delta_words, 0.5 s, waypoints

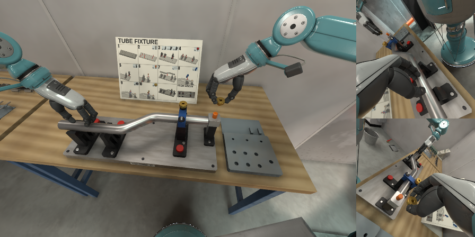R 136 281 335, 0 100 0, -99 0 11, 21, tips 15 27 124, 22 62 126, 4 62 125. L -316 327 284, -17 99 1, -98 -17 2, 30, tips 15 -24 125, 24 -69 126, 7 -70 125. Base. Camera 1337, 0 74 67, 100 0 0

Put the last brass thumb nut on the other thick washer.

R left 105 up 5 near 35 tipaway 0 close 14t501510498i499493497m500498499 L left 1 down 4 away 1 tipaway 0 open 2t500500500i500496500m500500500 B500501500
